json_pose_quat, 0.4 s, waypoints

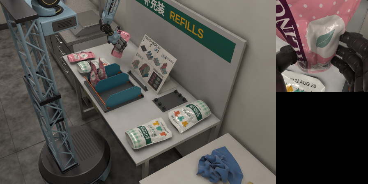R 642 213 137, 47 5 -88, 22 -97 6, 62, tips 0 -52 176, 30 35 179, 0 33 179, -30 31 179. Camera -361 -1431 1301, 44 61 -66, 81 -59 0
{"arm": {"position": [0.642, 0.213, 0.137], "rotation": [0.003, 0.962, 0.115, 0.246], "gripper": 0.062, "thumb": [0.000, -0.052, 0.176], "index": [0.030, 0.035, 0.179], "middle": [0.000, 0.033, 0.179], "ring": [-0.030, 0.031, 0.179]}}

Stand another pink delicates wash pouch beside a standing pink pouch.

{"arm": {"position": [0.629, 0.214, 0.123], "rotation": [0.033, 0.901, -0.030, 0.431], "gripper": 0.048, "thumb": [0.000, -0.043, 0.175], "index": [0.030, 0.029, 0.178], "middle": [0.000, 0.029, 0.178], "ring": [-0.030, 0.026, 0.178]}}
